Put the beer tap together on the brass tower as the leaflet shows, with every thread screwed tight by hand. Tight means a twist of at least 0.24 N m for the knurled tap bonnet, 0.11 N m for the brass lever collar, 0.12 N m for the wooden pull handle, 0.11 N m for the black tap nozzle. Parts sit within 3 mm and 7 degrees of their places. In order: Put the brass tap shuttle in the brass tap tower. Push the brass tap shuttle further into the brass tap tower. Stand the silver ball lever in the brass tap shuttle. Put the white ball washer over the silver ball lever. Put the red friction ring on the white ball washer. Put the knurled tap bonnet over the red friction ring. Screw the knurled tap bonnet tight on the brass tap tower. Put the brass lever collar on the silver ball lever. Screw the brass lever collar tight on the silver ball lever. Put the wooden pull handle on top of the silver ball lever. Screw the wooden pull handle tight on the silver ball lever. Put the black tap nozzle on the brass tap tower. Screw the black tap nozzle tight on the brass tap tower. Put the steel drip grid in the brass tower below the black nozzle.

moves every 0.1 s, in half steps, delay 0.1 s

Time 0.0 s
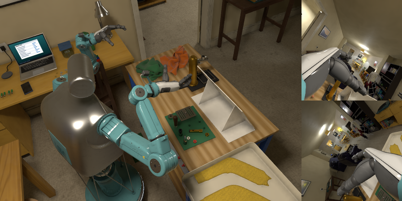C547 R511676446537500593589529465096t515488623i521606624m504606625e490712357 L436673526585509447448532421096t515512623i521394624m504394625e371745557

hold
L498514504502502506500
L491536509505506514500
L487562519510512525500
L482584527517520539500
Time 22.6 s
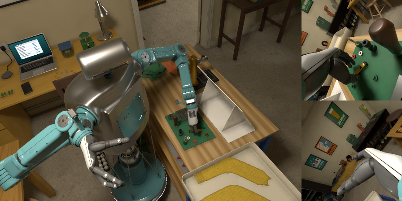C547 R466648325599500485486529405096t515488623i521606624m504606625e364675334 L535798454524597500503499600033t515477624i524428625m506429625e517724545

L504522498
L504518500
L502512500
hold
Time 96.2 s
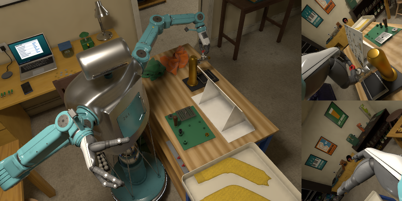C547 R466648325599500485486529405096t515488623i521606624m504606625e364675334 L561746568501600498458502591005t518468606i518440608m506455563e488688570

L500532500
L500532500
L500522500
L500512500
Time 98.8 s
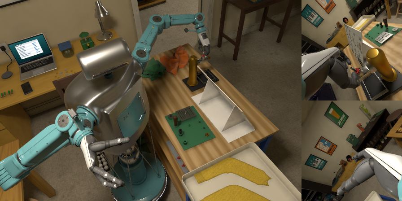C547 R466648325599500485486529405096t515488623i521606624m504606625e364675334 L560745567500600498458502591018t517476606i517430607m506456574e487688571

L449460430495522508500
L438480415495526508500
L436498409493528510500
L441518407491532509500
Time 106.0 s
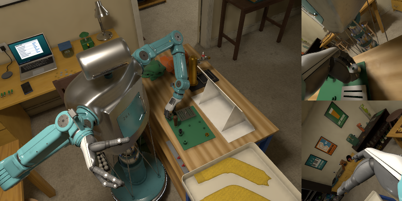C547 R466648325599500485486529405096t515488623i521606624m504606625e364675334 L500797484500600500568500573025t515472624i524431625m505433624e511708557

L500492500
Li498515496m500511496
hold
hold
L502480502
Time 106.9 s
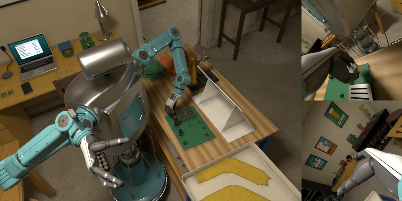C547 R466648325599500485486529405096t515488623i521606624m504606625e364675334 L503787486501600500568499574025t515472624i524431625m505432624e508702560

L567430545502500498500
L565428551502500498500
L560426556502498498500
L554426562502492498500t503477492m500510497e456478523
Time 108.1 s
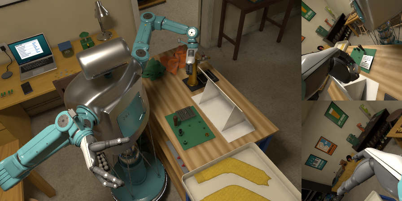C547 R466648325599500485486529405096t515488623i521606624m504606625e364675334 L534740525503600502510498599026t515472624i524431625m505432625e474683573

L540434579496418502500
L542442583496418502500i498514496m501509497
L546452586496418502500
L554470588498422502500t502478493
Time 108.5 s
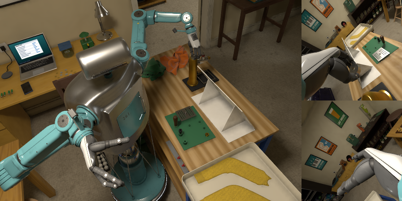C547 R466648325599500485486529405096t515488623i521606624m504606625e364675334 L543726542502600500452501588026t515473624i524431625m506433625e463678573

L558490586498428502500
L560516583498434502500
L557536574498440502500
L540552551500454502500
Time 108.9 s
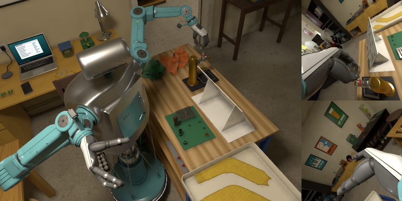C547 R466648325599500485486529405096t515488623i521606624m504606625e364675334 L554723560500600498414501550026t515473624i524431625m507432625e464673571

L522556528502468500500
L507550511502482500500
L502540502
L500524498
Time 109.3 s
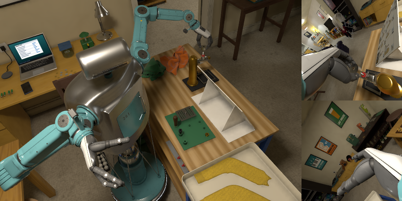C547 R466648325599500485486529405096t515488623i521606624m504606625e364675334 L560734568500600497404501526026t515473624i524431625m507433625e468672571

hold
hold
Lt503479493
hold
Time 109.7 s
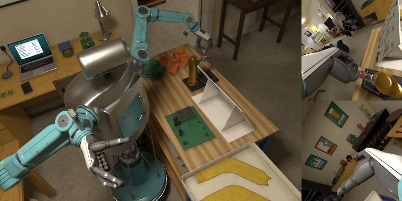C547 R466648325599500485486529405096t515488623i521606624m504606625e364675334 L560737568500600498403500526026t515473624i524431625m507433625e468673571

hold
hold
L498502504502500498500t503477492
L498502506504500496500
L500504504
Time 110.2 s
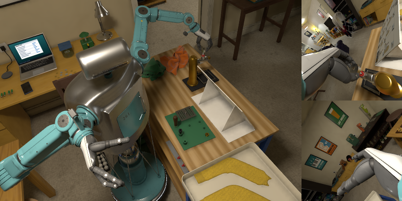C547 R466648325599500485486529405096t515488623i521606624m504606625e364675334 L560737568500600498404501526026t516473624i524431625m507433625e468672571

L500508500
L500510500
L500512500
L500522500
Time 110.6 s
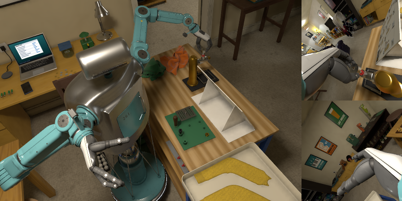C547 R466648325599500485486529405096t515488623i521606624m504606625e364675334 L560739568501600500404501526026t516473624i524431625m507433625e468673571

L500534500
L500542500
L500540498
L498526498
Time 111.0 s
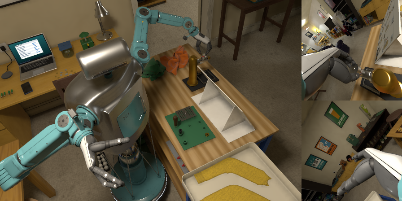C547 R466648325599500485486529405096t515488623i521606624m504606625e364675334 L560745568501600499404501526026t516473624i524431625m507433625e469675572

L498512500e504498498
L500504500
hold
hold
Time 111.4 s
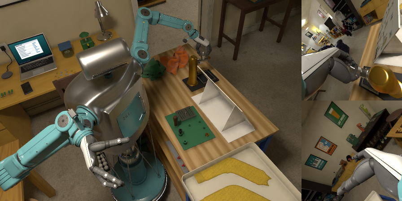C547 R466648325599500485486529405096t515488623i521606624m504606625e364675334 L560749568502600500404502526026t516473624i524431625m507432625e470675572

hold
L500502500500520500500t503475492i497516496m499510497
L500502500500542500500t503474491i497516495m499511496
L502502500500568500500
L502502500500588500500
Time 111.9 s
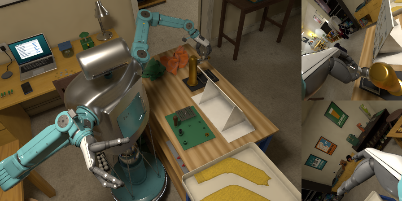C547 R466648324599500485486529405096t515488623i521606624m504606625e364675334 L560749568502600499408502540026t516472624i523431625m506433625e470681573

L504502500500598500500
L504502500502600500500
L504502498502600500500
L502502498502600500500
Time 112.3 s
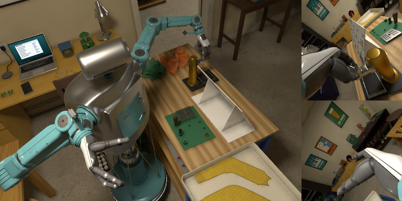C547 R466648325599500485486529405096t515488623i521606624m504606625e364675334 L560749568501600499453502588025t517472624i523431625m506433625e485692572

L502502498502600500500
L502502498502594502500
L502500498502570502500
L500502498500542502500t500474491
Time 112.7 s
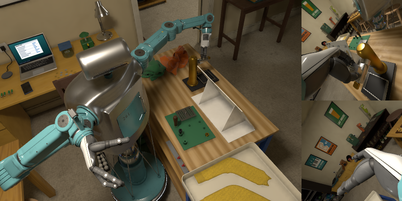C547 R466648325599500485486529405096t515488623i521606624m504606625e364675334 L561749568501600499522501598025t517472624i523431625m506433625e509697560

L500502498500526500500
L500500500502516500500
Le508494495
hold
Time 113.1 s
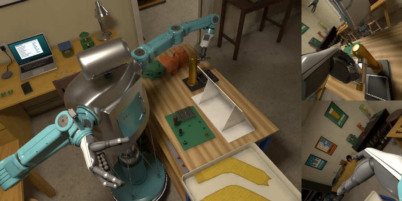C547 R466648325599500485486529405096t515488623i521606624m504606625e364675334 L561749568500600498544501590025t516473624i523431625m506434625e516698554

hold
hold
Lt500487496i499508498m500505498
L502500500500498500500t501500500i500501500m500501500
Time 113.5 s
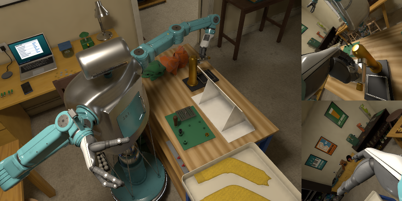C547 R466648325599500485486529405096t515488623i521606624m504606625e364675334 L561749568500600499544501590025t516473624i523431625m506434625e516697554

L500500500500494500500t500501500i500499500m500499500
L500502500500488500500t500502500i500499500m500499500
L500502502500470500500t500501500i500498500m500498500
L500500502500448500500t500502500i500497500m500497500
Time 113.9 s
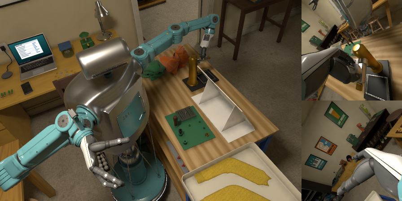C547 R466648325599500485486529405096t515488623i521606624m504606625e364675334 L561749568500600499538501593030t516475624i523429625m506432625e515697555

L498500504500422500500t500508500i500492500m500493500
L496498502500402500500t499507500e381492572
L494498500500390500500i500496500m501495500
L496500498498388498500i500501500
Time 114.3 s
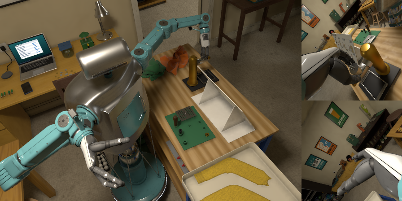C547 R466648325599500485486529405096t515488623i521606624m504606625e364675334 L561749568500600500479500598043t516482624i523422625m506425625e498695567

L496500500498388498500
L496498498498390498500e398470519
L498498498498400498500
L500498498500412498500
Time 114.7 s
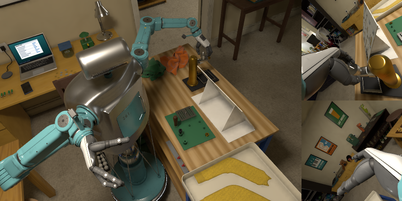C547 R466648325599500485486529405096t515488623i521606624m504606625e364675334 L560749568499600500415499553044t516483624i523423625m507424625e474691574

L500500500500422500500
L500498498498430498500e497428486
L500500498498436498500
L500500498498440500500e511462489
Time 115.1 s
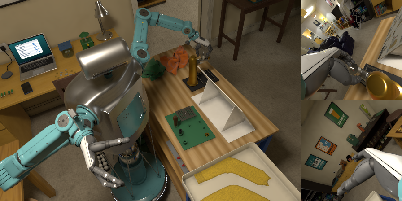C547 R466648325599500485486529405096t515488623i521606624m504606625e364675334 L560749568500600500400500500044t516483624i523423625m507424625e468677572

L500500496498434500500
L502500498500424500500
L502500500500416498500
L502498502500406498500e546528501
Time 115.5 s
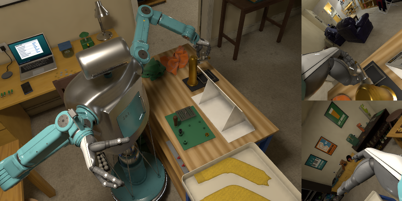C547 R466648325599500485486529405096t515488623i521606624m504606625e364675334 L560749567499600500413499451044t515483624i523423625m507424625e472672571

L502500502500396500500
L502500500500390500500
L500502500500388502500
L500500500500388502500
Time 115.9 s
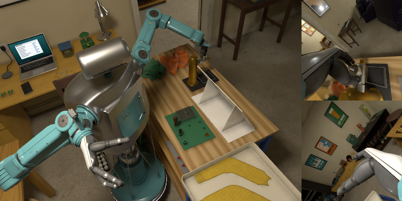C547 R466648325599500485486529405096t515488623i521606624m504606625e364675334 L560748568501600499470500405044t515483624i523423625m507424625e484678570

L500502498500392502500
L498502498500424502500
L498502498500460502500
L498500500500482502500
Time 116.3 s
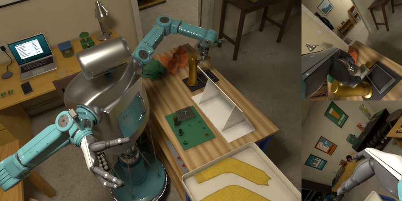C547 R466648325599500485486529405096t515488623i521606624m504606625e364675334 L560749568501600500533499406044t515483624i523423625m507424625e499688566

L500502498500486502500
L500500500500486500500
L500500500500486500500
L500500500500488500500
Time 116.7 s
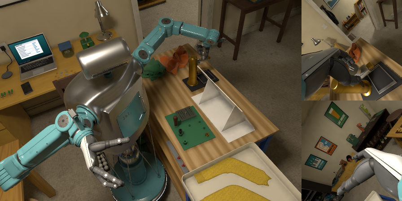C547 R466648325599500485486529405096t515488623i521606624m504606625e364675334 L560749568501600500543500410044t515483624i523423625m507424625e502690564

L500500500500488500500
L500500500500486500500
L500500498500486500500
L500500500500486500500
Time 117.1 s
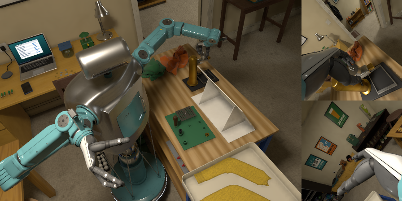C547 R466648325599500485486529405096t515488623i521606624m504606625e364675334 L560749568501600500552500415044t515483624i523423625m507424625e503692564

L500500500500486500500
L502500500500486500500
L500500500500486500500
L500500502500486500500e506502496
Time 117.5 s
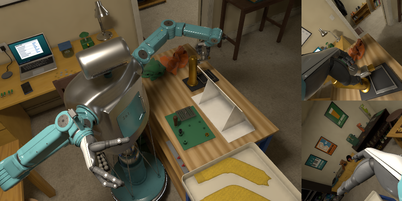C547 R466648325599500485486529405096t515488623i521606624m504606625e364675334 L560749568501600500561500420044t515483624i523423625m507424625e505693562

Re498500498 L500500500500486500500e508492495
Re500502500 L500500500500486500500e511488493
L500502500500484502500e509490493
L502498500500480500500e513486491
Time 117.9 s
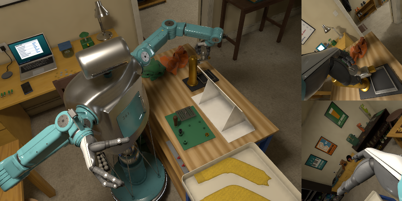C547 R466648325599500485486529405096t515488623i521606624m504606625e364675333 L560749568501600500567500426044t515483624i523423625m507424625e506693562

L500498500500478500500e513484491
L500500498500480500500
L502500498500482500500
L500500498500484500500
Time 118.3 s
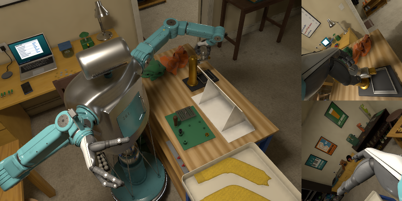C547 R466648325599500485486529405096t515488623i521606624m504606625e364675334 L560749568501600500577500436044t515483624i523423625m507424625e509690560

L500500500500484500500
L500500500500484500500
L500500500500484500500
L500500500500484500500e511484489
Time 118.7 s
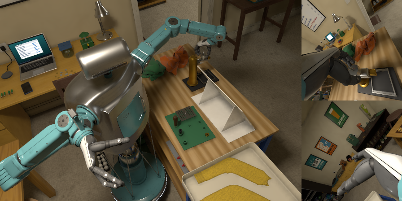C547 R466648325599500485486529405096t515488623i521606624m504606625e364675334 L560749568500600500584500446044t515483624i523423625m507424625e511687558

L500500500500484500500
L500500500500484500500e511484487
L500500500498480500500
L500498500498472500500e517484481
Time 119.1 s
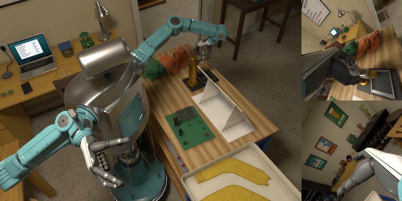C547 R466648325599500485486529405096t515488623i521606624m504606625e364675334 L560749568501600500590500456044t515483624i523423625m507424625e513684555

L500500500500472500500
L502500500
L500500500500496500500
hold
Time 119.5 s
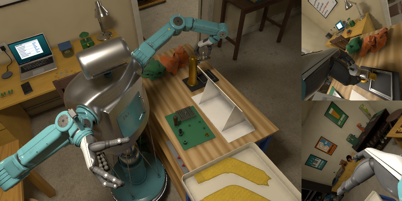C547 R466648325599500485486529405096t515488623i521606624m504606625e364675334 L560749568501600500595499470044t515483624i523423625m507424625e516682552

hold
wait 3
L500500502
hold
hold
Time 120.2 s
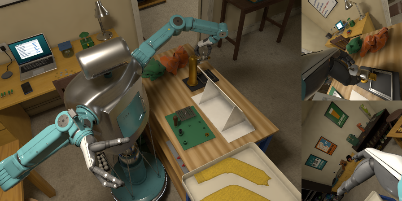C547 R466648325599500485486529405096t515488623i521606624m504606625e364675334 L560749568501600500595499470044t515483624i523423625m507424625e516682552

hold
Lt500495500i501505500m500505500
Lt500489500i501510500m500510500e502490494
L500500500500502500500t500488500i500512500m500512500
L500498498500506500500t500493500i500511500m500510500e502486494
L500500498500520500500t500494498i499500499m500500499e498476494
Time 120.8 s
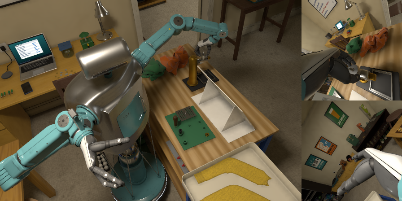C547 R466648325599500485486529405096t515488623i521606624m504606625e364675334 L560749568501600500595499470030t516477625i524432625m507432625e517681551

L500500498500542500500t501483495i499504498m499505497e492462495
L500500500500572500500t502473491i498509496m499509495e478450502
L500500502500598500500i498511496m499511495
L498498502500610500500t501473491i498515496m500514495
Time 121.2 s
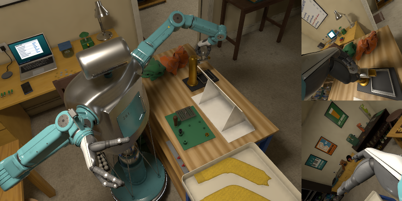C547 R466648325599500485486529405096t515488623i521606624m504606625e364675334 L560749568500600500582500442027t516474624i524432625m506432625e515673551

L498498502502612500500t501474491e445438514
L498498502502612500500
L500498502500612500500t501473491m500512496
L500498502500610500500e435448505
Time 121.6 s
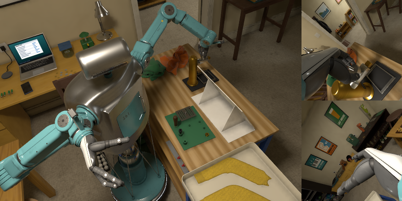C547 R466648325599500485486529405096t515488623i521606624m504606625e364675334 L560749568500600500513500401026t516475624i523433625m506433625e503661554

L500500502500610500500
L500500502500612500500
L500500502500612500500e450474504
L498500502500610500500
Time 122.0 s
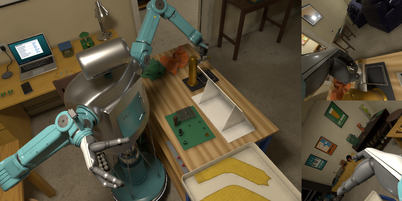C547 R466648325599500485486529405096t515488623i521606624m504606625e364675334 L560749568500600500437500423026t516474624i524433625m506433625e490653556

L500500502500608498500
L502500502500608498500e540486471
L502500502500610500500
L502500500500612500500
